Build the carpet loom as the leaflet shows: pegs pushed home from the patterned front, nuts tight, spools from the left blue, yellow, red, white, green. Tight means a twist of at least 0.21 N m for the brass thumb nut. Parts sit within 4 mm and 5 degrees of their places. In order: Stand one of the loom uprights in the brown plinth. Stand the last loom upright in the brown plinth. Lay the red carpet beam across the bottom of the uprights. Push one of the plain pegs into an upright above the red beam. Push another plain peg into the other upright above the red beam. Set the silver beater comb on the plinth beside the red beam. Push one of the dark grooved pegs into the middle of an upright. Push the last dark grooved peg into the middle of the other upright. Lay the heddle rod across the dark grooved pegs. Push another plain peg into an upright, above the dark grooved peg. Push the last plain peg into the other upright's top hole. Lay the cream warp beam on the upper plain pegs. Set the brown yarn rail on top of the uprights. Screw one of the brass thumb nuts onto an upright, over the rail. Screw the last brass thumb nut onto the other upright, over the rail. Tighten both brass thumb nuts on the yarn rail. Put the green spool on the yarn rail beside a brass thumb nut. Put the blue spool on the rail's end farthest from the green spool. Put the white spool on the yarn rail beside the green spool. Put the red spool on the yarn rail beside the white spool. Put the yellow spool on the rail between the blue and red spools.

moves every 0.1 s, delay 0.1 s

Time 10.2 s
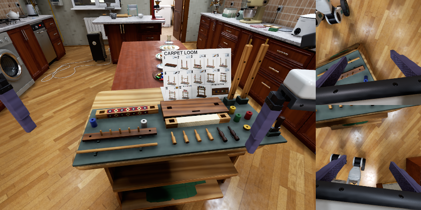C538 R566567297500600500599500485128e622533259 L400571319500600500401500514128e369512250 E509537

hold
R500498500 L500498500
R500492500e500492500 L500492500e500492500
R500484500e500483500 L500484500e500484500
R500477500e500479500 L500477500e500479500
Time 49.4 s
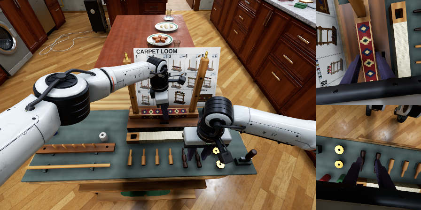C549 R535635303500600499400500496040e606570279 L509639358517599501504500400054e454552299 E500549

L501497499
L499486499
L497475499500499500500
L495472494501494501500
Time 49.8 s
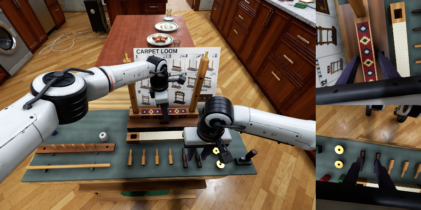C549 R535635303500600499400500496040e606570279 L509637357517599501504500400056e452550300 E500549

L494473486501488503497
L490473477501481504507
L486473469501476505490e471462501
L479477463501472504500
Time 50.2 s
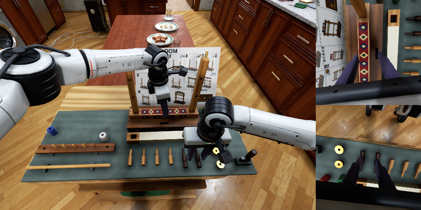C549 R535635303500600499400500496040e606570279 L506625352513599506522503403056e440539302 E500549

L470482459501468504490
L462491459500466502500
L457501461499465501488
R493500500 L454511463498465500500
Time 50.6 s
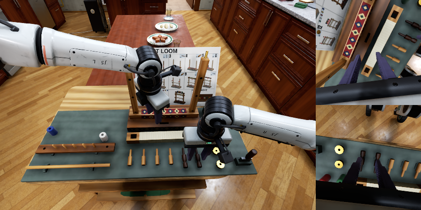C549 R535635303500600499400500496040e606569279 L493617335504599513564508423045e425524300 E500549

R483501500 L454519465497465499500
R472501500 L456522466495466499500
R464501499 L458523466494467498500
R465502499 L463520471494472498500
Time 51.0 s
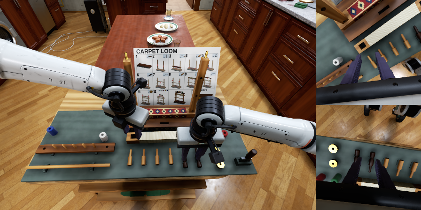C549 R528635303500600499400500496040e600571282 L474623318499599510594504466041e409523295 E500549

R470504500 L470517476494478499503e476507488
R478506500 L479514483495485499500e484505491
R485507500 L486510489496490500500
R492505501 L492505494498494500500
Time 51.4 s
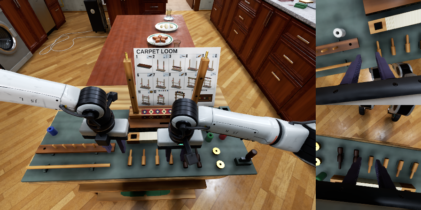C549 R515637303501600499400501496040e588575287 L460631308500600502600500500041e397527289 E500549

R497502500 L497502498499498500503
L500500500499500500496
hold
hold
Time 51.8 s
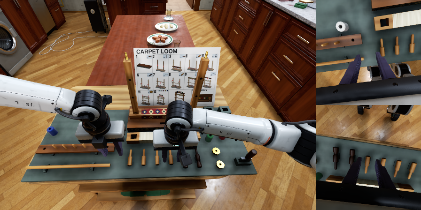C549 R512638303500600499400500496040e585575287 L458633306500600500600500505044e396528288 E500549

L500500500
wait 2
R500508501
R500516501
R500518500
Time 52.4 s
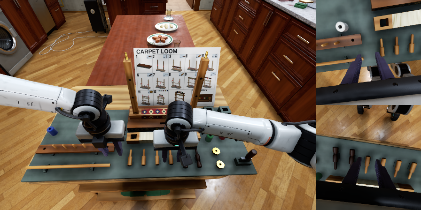C549 R513640303500600499400500496040e586576287 L458633306500600499600500505040e396528288 E500549

R500516501
R500514500
R500510500
R500505500501500500500
